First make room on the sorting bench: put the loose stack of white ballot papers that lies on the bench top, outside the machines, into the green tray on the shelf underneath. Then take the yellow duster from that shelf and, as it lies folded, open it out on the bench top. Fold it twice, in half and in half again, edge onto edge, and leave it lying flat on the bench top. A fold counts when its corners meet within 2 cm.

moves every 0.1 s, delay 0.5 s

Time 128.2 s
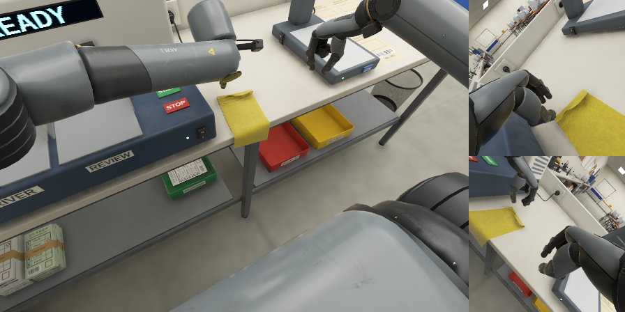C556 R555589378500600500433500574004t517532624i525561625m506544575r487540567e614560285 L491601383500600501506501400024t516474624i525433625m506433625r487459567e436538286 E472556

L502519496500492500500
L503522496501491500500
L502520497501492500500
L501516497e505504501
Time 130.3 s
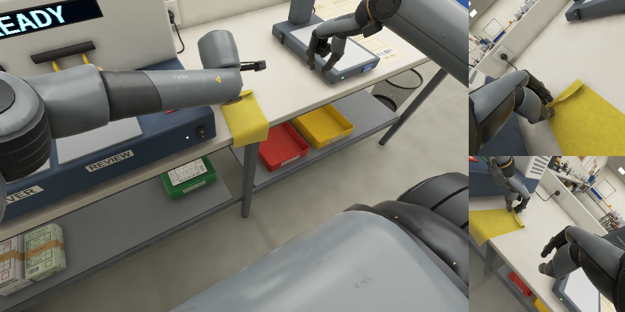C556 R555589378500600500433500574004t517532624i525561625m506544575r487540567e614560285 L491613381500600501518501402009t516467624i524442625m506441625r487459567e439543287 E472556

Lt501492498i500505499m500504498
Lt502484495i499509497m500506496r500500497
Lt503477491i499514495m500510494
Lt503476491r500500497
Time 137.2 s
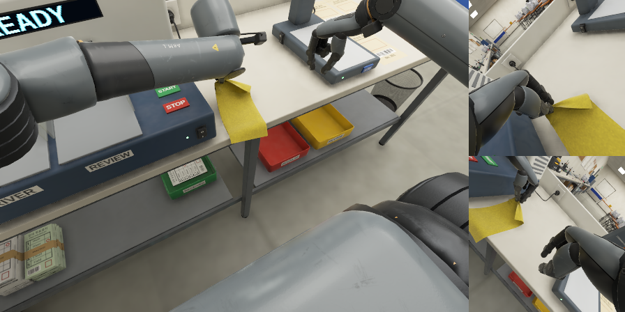C556 R555589378500600500433500574004t517532624i525561625m506544575r487540567e614560285 L490598383500600501518501402000t516461624i524448625m506451624r486457556e438537286 E472556

hold
hold
hold
hold
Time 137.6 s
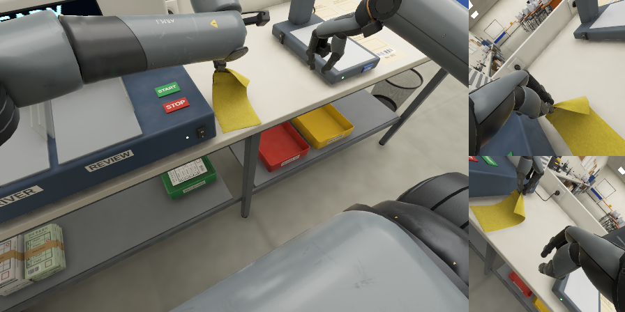C556 R555588378500600500433500574004t517532624i525561625m506544575r487540567e614560285 L491588382500600501518501402000t516461624i524448625m506451624r486457556e437532285 E472556

hold
hold
hold
hold
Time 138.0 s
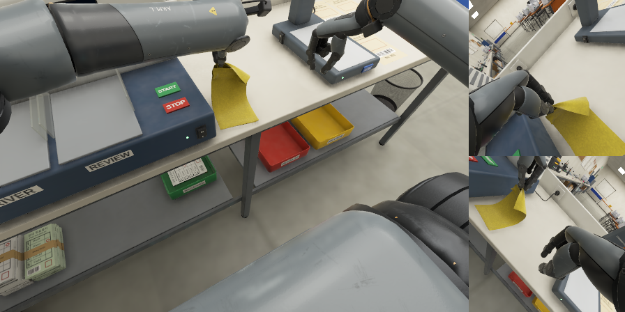C556 R555588378500600500433500574004t517532624i525561625m506544575r487540567e614560285 L491585381500600501518501402000t516461624i524448625m506451624r486457556e437530285 E472556

hold
hold
hold
hold
hold
hold
hold
hold
hold
hold
Lt503477491
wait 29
L504491494502501501500
L507483488504502501500
L508479485504502500500
L509479485504503500500
L509480486504503501500e493484494
L509480486504503501500
L509480486504503501500
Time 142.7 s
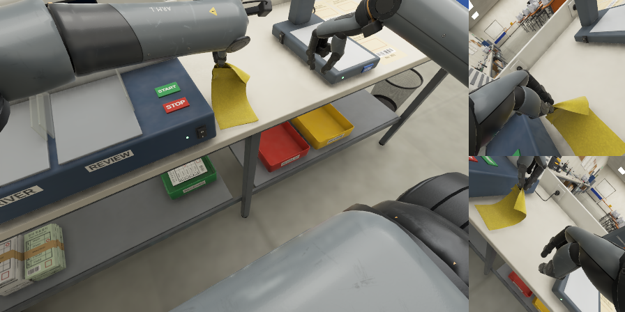C556 R555589378500600500433500574004t517532624i525561625m506544575r487540567e614560285 L491584380500600502517502402000t516461624i524448625m506451624r486457556e436529285 E472556

L508481487503503500500
L504488492502502500500
L501497497
L500500500
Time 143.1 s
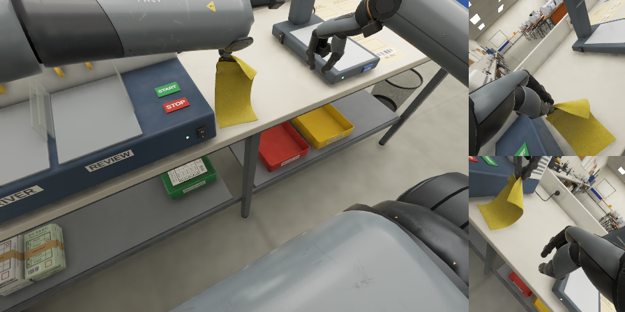C556 R555588378500600500433500574004t517532624i525561625m506544575r487540567e614560285 L495575374499600509513509401000t516461624i524448625m506451624r486457556e432523283 E472556

hold
hold
hold
hold
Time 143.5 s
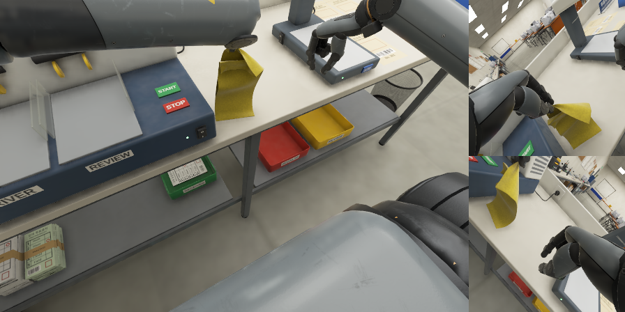C556 R555589378500600500433500574004t517532624i525561625m506544575r487540567e614560285 L498568370499599514510514401000t516461624i524448625m506451624r486457556e429519281 E472556

hold
hold
hold
hold
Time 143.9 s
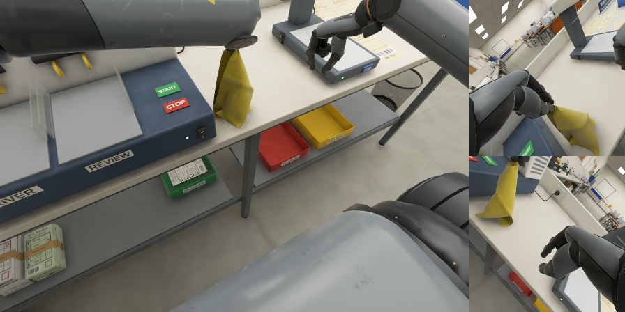C556 R555589378500600500433500574004t517532624i525561625m506544575r487540567e614560285 L498568370499599514509514401000t516461624i524448625m506451624r486457556e429519280 E472556

hold
hold
hold
hold
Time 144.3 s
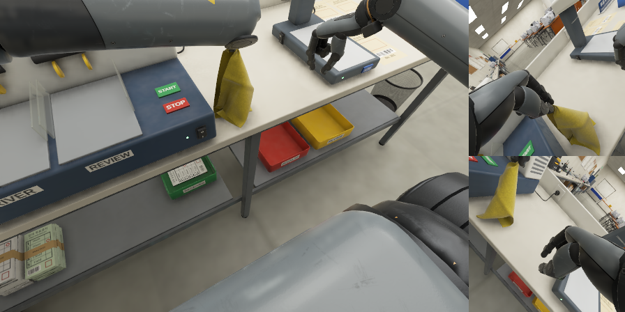C556 R555589378500600500433500574004t517532624i525561625m506544575r487540567e614560285 L498568370499599514509514401000t516461624i524448625m506451624r486457556e430519280 E472556

hold
hold
hold
hold
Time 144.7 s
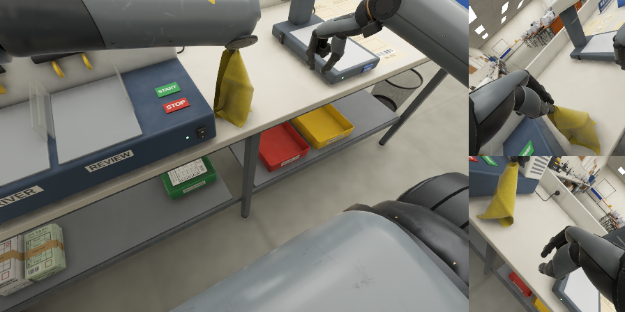C556 R555589378500600500433500574004t517532624i525561625m506544575r487540567e614560285 L498568370499599514509514401000t516461624i524448625m506451624r486457556e430519280 E472556

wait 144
L500493498501492497500
L500487495502485494500
L500484493503483494500
L500484494503483494500e507490498
L500485494503483494500e508490498
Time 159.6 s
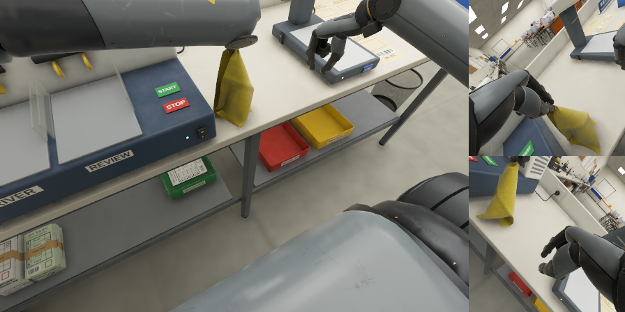C556 R555589378500600500433500574004t517532624i525561625m506544575r487540567e614560285 L498568370499599514509514401000t516461624i524448625m506451624r486457556e430519280 E472556

L500485494502483494500e508492498
L500485494502483493500e509493499
L500484494503483493500
L501485494503483494500
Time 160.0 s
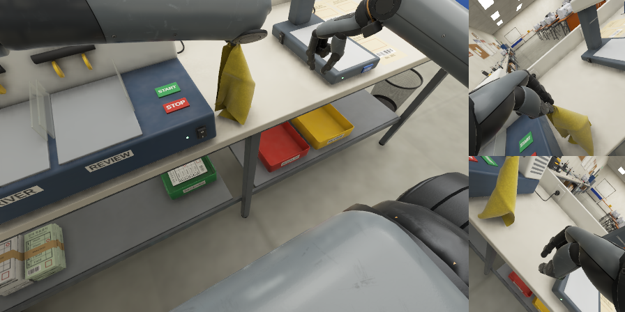C556 R555589378500600500433500574004t517532624i525561625m506544575r487540567e614560285 L498562368503598518530516406000t516461624i524448625m506451624r486457556e430517280 E472556

L501485494502483494500
L501485494502483494500
L500485494502482494500
L500485494503482494500
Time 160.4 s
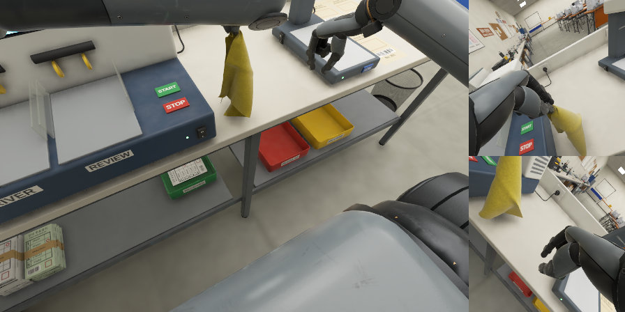C556 R555589378500600500433500574004t517532624i525561625m506544575r487540567e614560285 L499556365508597523555515418000t516461624i524448625m506451624r486457556e434513279 E472556

L500484494503483494500
L501485494502483494500
L501485494502483494500e514492497
L501485494503483494500e516485493
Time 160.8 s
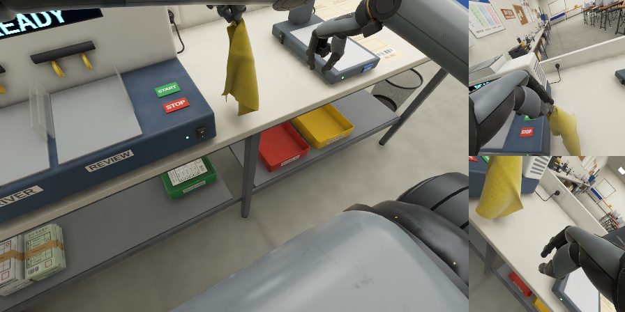C556 R555589378500600500433500574004t517532624i525561625m506544575r487540567e614560285 L499549363511595529575511435000t516461624i524448625m506451624r486457556e438511279 E472556

L500486494503484494500e515485492
L500491496502490496500
hold
hold
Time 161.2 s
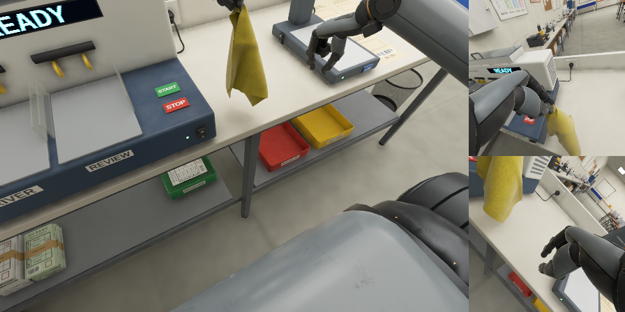C556 R555588378500600500433500574004t517532624i525561625m506544575r487540567e614560285 L499542360511593536590505458000t515461624i524448625m506451624r486457556e443509279 E472556

hold
hold
hold
hold
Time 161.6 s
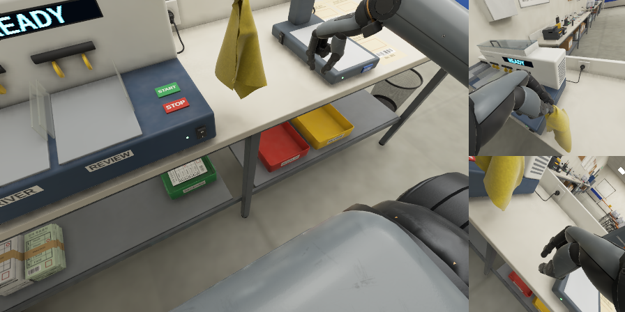C556 R555589378500600500433500574004t517532624i525561625m506544575r487540567e614560285 L500538359511590542597500475000t515461624i524448625m506451624r486457556e448504276 E472556

hold
hold
hold
hold
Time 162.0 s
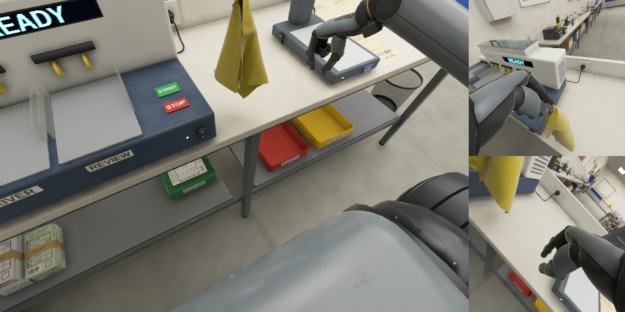C556 R555589378500600500433500574004t517532624i525561625m506544575r487540567e614560285 L500538359511590541597500475000t515461624i524448625m506451624r486457556e448504276 E472556

hold
hold
hold
hold
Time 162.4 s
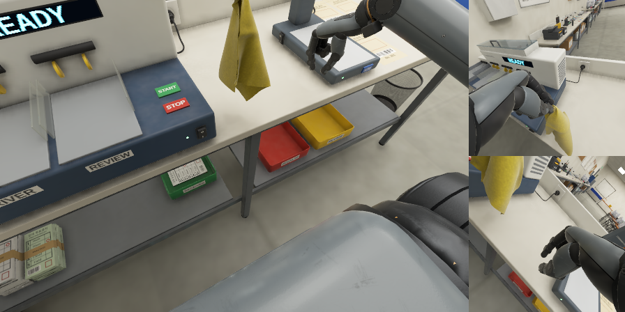C556 R555589378500600500433500574004t517532624i525561625m506544575r487540567e614560285 L500538359511590541597500475000t515461624i524448625m506451624r486457556e448504276 E472556

hold
hold
hold
hold
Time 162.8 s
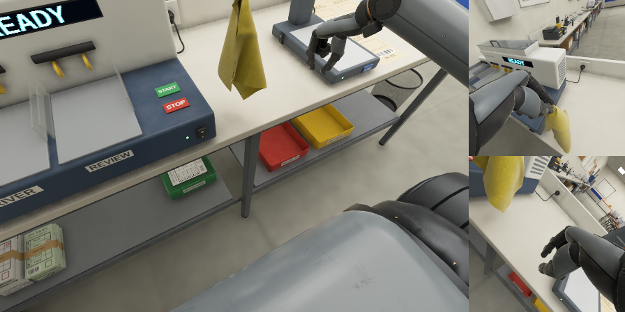C556 R555589378500600500433500574004t517532624i525561625m506544575r487540567e614560285 L500538359511590541597500475000t515461624i524448625m506451624r486457556e448504276 E472556

hold
hold
hold
hold
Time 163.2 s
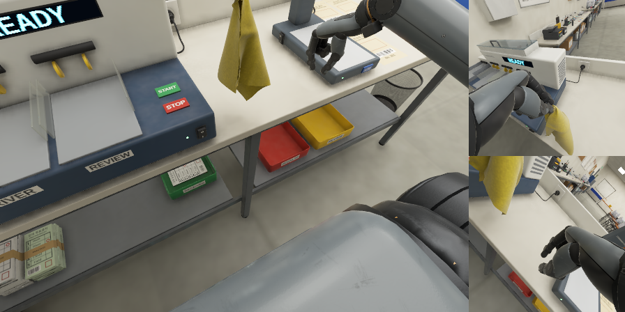C556 R555589378500600500433500574004t517532624i525561625m506544575r487540567e614560285 L500538359511590541597500475000t515461624i524448625m506451624r486457556e448504276 E472556

hold
hold
hold
hold
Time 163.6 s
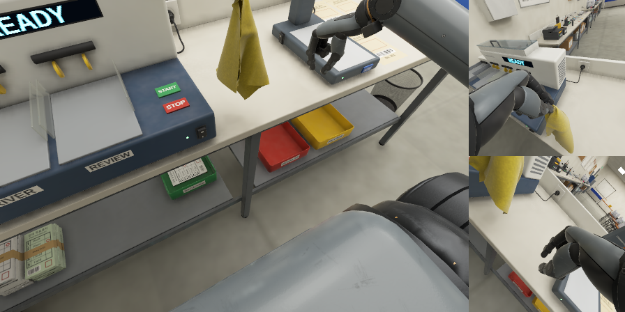C556 R555589378500600500433500574004t517532624i525561625m506544575r487540567e614560285 L500538359511590541597500475000t515461624i524448625m506451624r486457556e448504276 E472556

hold
hold
hold
hold
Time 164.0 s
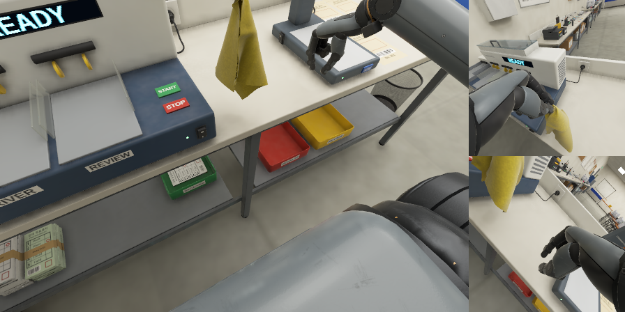C556 R555589378500600500433500574004t517532624i525561625m506544575r487540567e614560285 L500538359511590541597500475000t515461624i524448625m506451624r486457556e448504276 E472556

hold
hold
hold
hold
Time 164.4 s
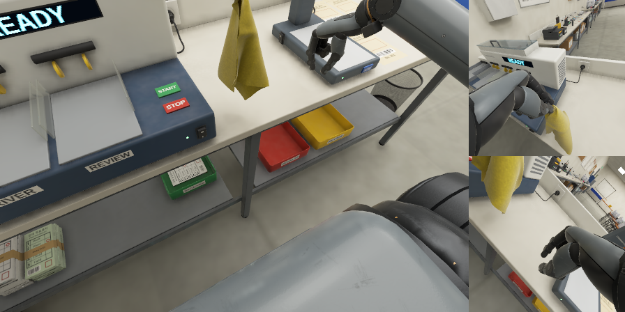C556 R555589378500600500433500574004t517532624i525561625m506544575r487540567e614560285 L500538359511590541597500475000t515461624i524448625m506451624r486457556e448504276 E472556

R500501498506496497500t500495500i501505500
R499502497512492494500t500494500i501507500
R499502496514490493500
R499503496514490493500t500497500
R500503496515491493500
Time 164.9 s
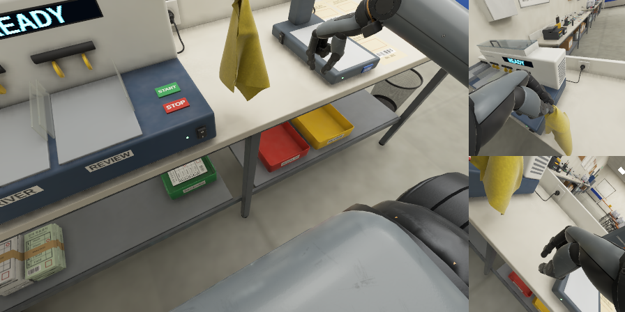C556 R555589378500600500433500574004t517532624i525561625m506544575r487540567e614560285 L500538359511590541597500475000t515461624i524448625m506451624r486457556e448504276 E472556

R500503496515491493500
R500503496514490493500
R500504496514490493500
R500504497514491493500
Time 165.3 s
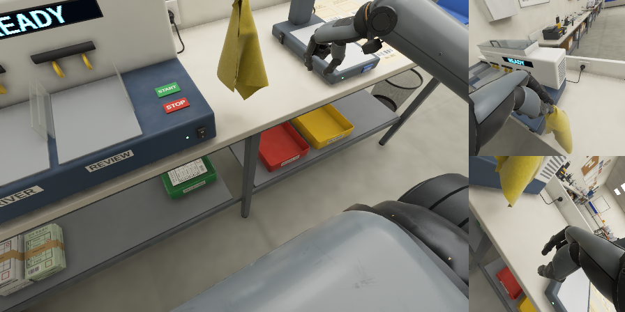C556 R555589377508598517424495565012t517526624i525567625m506544575r487540567e615563281 L500538359511590541597500475000t515461624i524448625m506451624r486457556e448504276 E472556

R500504497514491493500
R500504497514491493500
R500504496514491493500
R500504496514490493500
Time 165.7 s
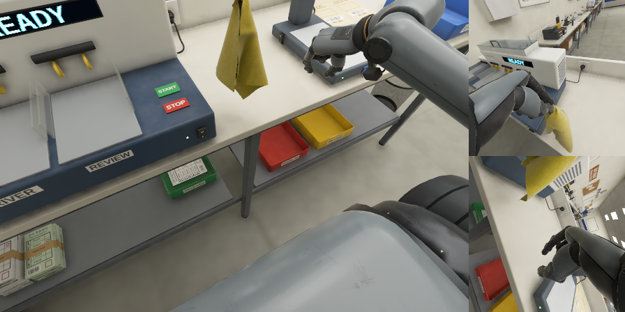C556 R555591377514591539415491552013t517526624i525568625m506544575r487540567e616568274 L500538359511590541597500475000t515461624i524448625m506451624r486457556e448504276 E472556

R500504497514490493500
R501505497514491493500
R501505497514491493500
R500504496515491493500
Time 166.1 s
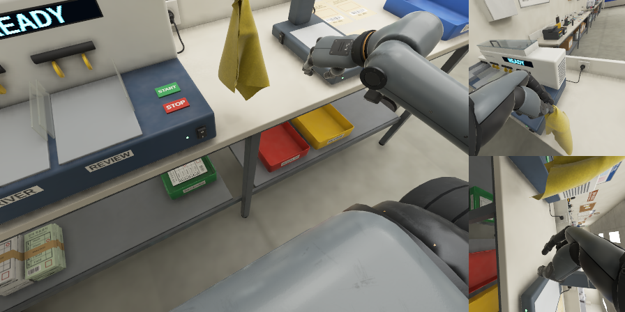C556 R555592376517579559408491538013t517526624i525568625m506544575r487540567e616572267 L500538359511590541597500475000t515461624i524448625m506451624r486457556e448504276 E472556

R497503494515491494500
R491503490516493496500
R485502486517495499500
R482501484518496500500
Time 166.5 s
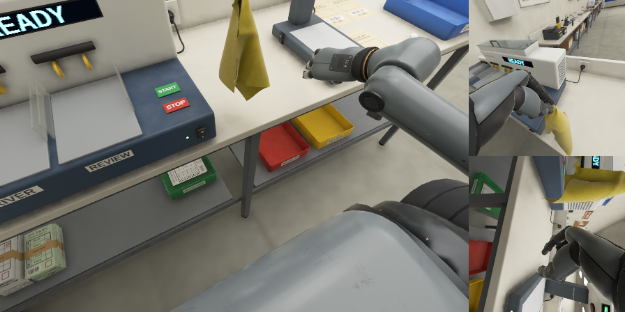C556 R555593375515562577403495523013t517526624i525568625m506544575r487540567e616574259 L500538359511590541597500475000t515461624i524448625m506451624r486457556e448504276 E472556

R481500483518496500500
R481500483518495500500
R481501483518495500500
R481501484518496500500
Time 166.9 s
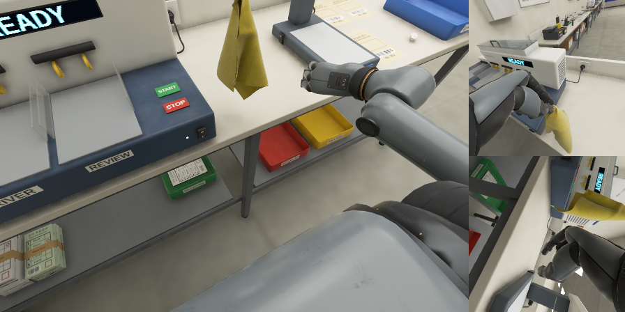C556 R553594372509542590401499511013t517526624i525568625m506544575r487540567e614576251 L500538359511590541597500475000t515461624i524448625m506451624r486457556e448504276 E472556

R482501484518496500500
R482501484518495500500
R481501484518495500500e491506492
R480501484518495500500
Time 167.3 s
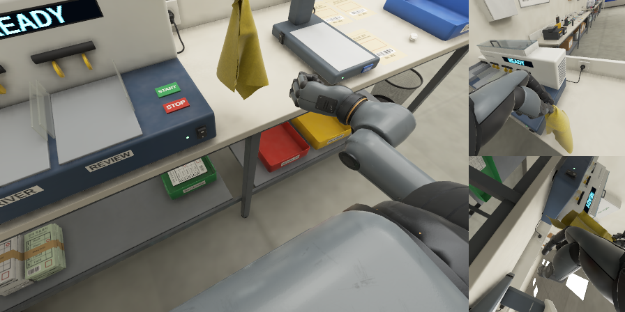C556 R544594365503516599400498503013t517526624i525568625m506544575r487540567e607587239 L500538359511590541597500475000t515461624i524448625m506451624r486457556e448504276 E472556

R478500484517496500500
R473497483515497500500
R466493483513498501500
R460490482511499501500
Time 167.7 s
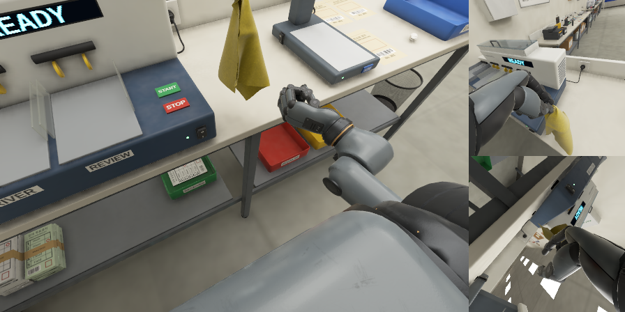C556 R536593358497489599400498497013t517526624i525568625m506544575r487540567e601591232 L500538359511590541597500475000t515461624i524448625m506451624r486457556e448504276 E472556

R455488481509499501500
R454487481508499501500
R457488483508499500500e477516501
R473493490505499500500e488509503
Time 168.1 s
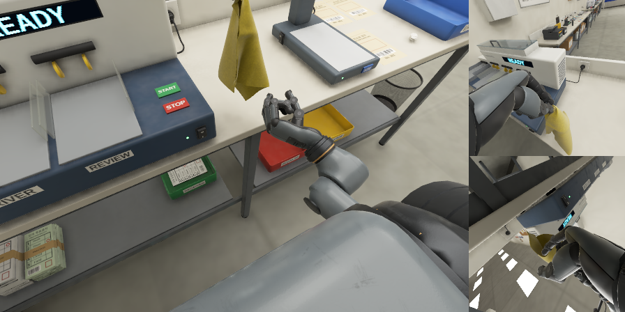C556 R525592351492465593400500491014t517526624i525568625m506544575r487540567e595596229 L500538359511590541597500475000t515461624i524448625m506451624r486457556e448505276 E472556

R491498497e498503503
R499500500
hold
hold
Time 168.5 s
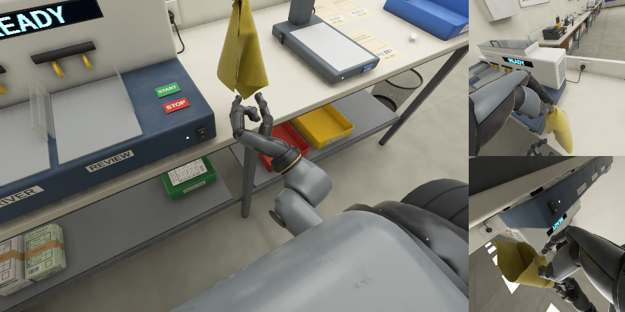C556 R505586343492452588400499491014t517526624i525568625m506544575r487540567e584604227 L500538359511590541597500475000t515461624i524448625m506451624r486457556e448505276 E472556

hold
hold
R501500500
hold
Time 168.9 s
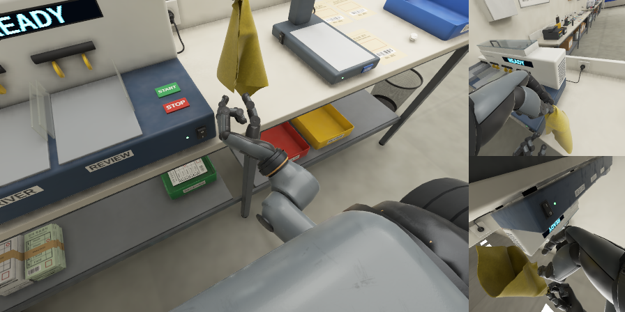C556 R501585341492450586400500490014t517526624i525568625m506544575r487540567e580607228 L500538359511590541597500475000t515461624i524448625m506451624r486457556e448505276 E472556

hold
R500498505
R502494513
R502493516
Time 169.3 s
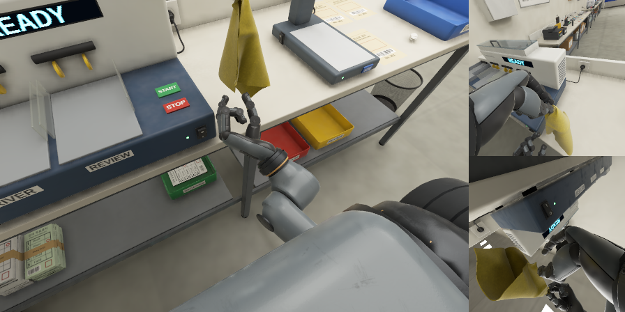C556 R501585341491450586401500490014t517526624i525568625m506544575r487540567e580607228 L500538359511590541597500475000t515461624i524448625m506451624r486457556e448504276 E472556

R501494514
R499494510
R499494509
R499496506
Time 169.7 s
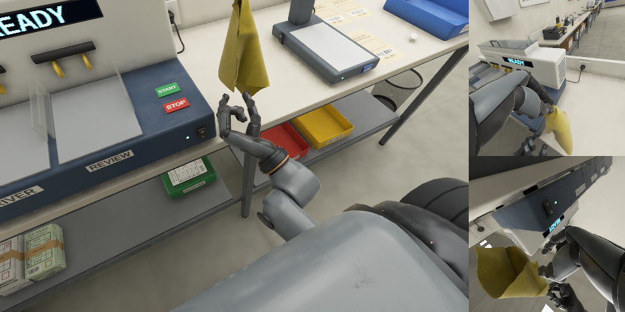C556 R501584343491450586400500490014t517526624i525568625m506544575r487540567e580607229 L500538359511590541597500475000t515461624i524448625m506451624r486457556e448505276 E472556

hold
hold
Rt500502500i500498500
Rt500506500i500495500
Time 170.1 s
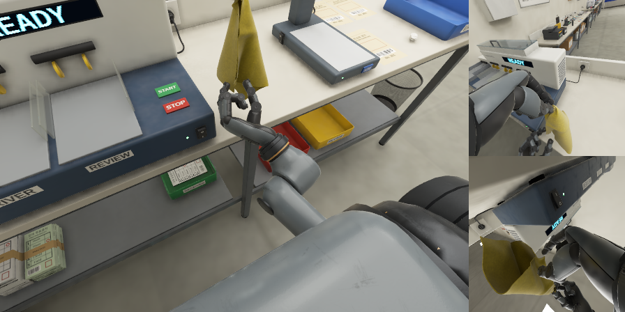C556 R501581348491450586401500490014t517526624i525568625m506544575r487540567e580610234 L500538359511590541597500475000t515461624i524448625m506451624r486457556e448504276 E472556

Ri500495500
Rt500505500i500494500
Rt500505500i500494500
Rt500504500i500494500
Rt500505500i500494500
